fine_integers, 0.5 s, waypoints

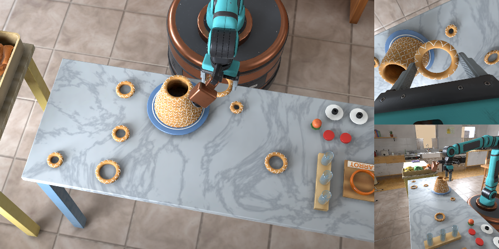R 662 135 198, 0 0 -100, -3 100 0, 94. Camera 1485 315 1620, -41 -15 -90, -33 95 -1
66168,13466,19752,-429,31407,59,9411

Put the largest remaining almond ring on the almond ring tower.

68850,2226,19858,-100,31408,53,9135
